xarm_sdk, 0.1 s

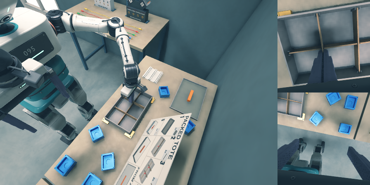R 413 -154 1224, 0 0 -100, 0 -100 0, 128. L 538 167 916, 0 0 -100, -6 -100 0, 2. Base. Camera 746 -200 1629, -22 51 -83, 89 46 4
right.set_servo_cartesian([412.7, -153.6, 1224.1, -180.0, 0.0, 0.0])
right.set_gripper_position(850)
left.set_servo_cartesian([538.4, 167.1, 915.8, 180.0, 0.0, -3.3])
left.set_gripper_position(12)
base.move(0.0, 0.0, 0.0)

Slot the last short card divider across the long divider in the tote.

right.set_servo_cartesian([412.6, -153.6, 1224.1, -180.0, 0.0, 0.0])
left.set_servo_cartesian([538.4, 167.1, 913.8, 180.0, -0.1, -3.3])
left.set_gripper_position(0)
